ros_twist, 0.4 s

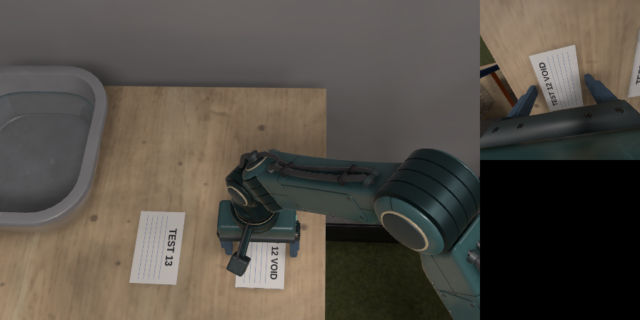R 437 58 17, -1 0 -100, 71 71 -1, 92. Camera 101 293 977, 43 -28 -86, -65 -75 -8

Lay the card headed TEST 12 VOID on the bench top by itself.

twist: {linear: {x: 0.000, y: 0.000, z: -0.005}, angular: {x: 0.01, y: -0.01, z: 0.00}}
gripper: {position: 0.092}
